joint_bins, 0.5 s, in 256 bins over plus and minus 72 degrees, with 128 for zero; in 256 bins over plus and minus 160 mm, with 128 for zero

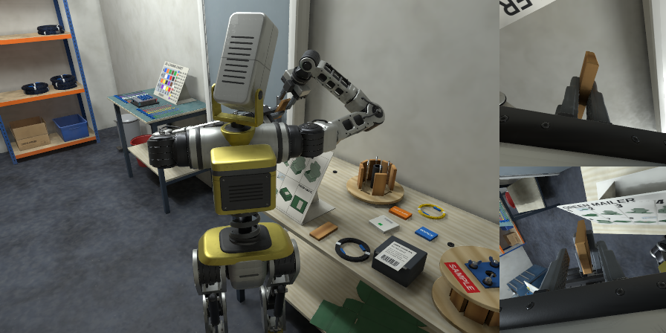R joints 87 63 -39 125 98 -100 -58, 381 -220 1215, 50 29 -82, -71 -41 -57, 41. L joints 73 10 -79 114 2 -42 35, 406 -205 1170, 50 -87 1, 71 41 57, 11. Torso joints 436. Base. Camera -932 86 1620, 88 -11 -46, -13 -99 -2

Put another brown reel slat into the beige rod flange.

127 129 128 128 128 128 127 83 128 128 128 128 128 128 128 1 128 128 128 128
